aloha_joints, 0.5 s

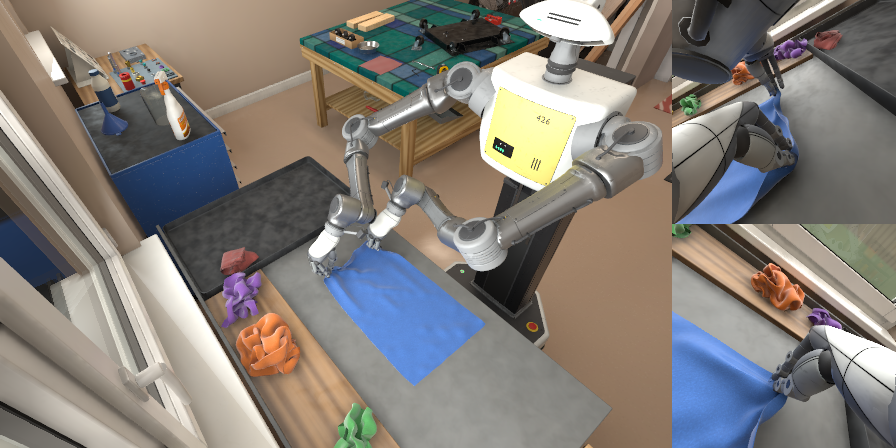R joints 36 49 -61 103 22 -60 70, 655 -236 45, 0 5 -100, 100 0 0, 0, tips 17 41 135, 25 52 135, 8 54 136, -11 52 132. L joints 68 -3 -101 94 28 -89 133, 452 -235 45, 0 -15 -99, -99 -13 2, 0, tips 18 -45 135, 26 -56 136, 7 -53 135, -11 -51 132. Torso joints 782. Base. Camera 1027 448 1061, -37 -59 -72, -81 59 -7
[1.190, -0.047, -1.767, 1.634, 0.485, -1.561, 2.328, 0.00, 0.018, -0.045, 0.135, 0.026, -0.056, 0.136, 0.007, -0.053, 0.135, -0.011, -0.051, 0.132, 0.636, 0.863, -1.069, 1.790, 0.384, -1.041, 1.226, 0.00, 0.017, 0.041, 0.135, 0.025, 0.052, 0.135, 0.008, 0.054, 0.136, -0.011, 0.052, 0.132, 0.782, 0.000, 0.000, 0.000]

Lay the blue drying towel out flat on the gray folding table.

[1.179, -0.218, -1.743, 1.403, 0.605, -1.673, 2.367, 0.00, 0.021, -0.068, 0.125, 0.021, -0.040, 0.130, 0.006, -0.048, 0.132, -0.011, -0.052, 0.132, 0.620, 0.862, -1.085, 1.754, 0.327, -1.067, 1.284, 0.00, 0.020, 0.067, 0.124, 0.021, 0.040, 0.130, 0.006, 0.044, 0.132, -0.011, 0.052, 0.132, 0.782, 0.000, 0.000, 0.000]
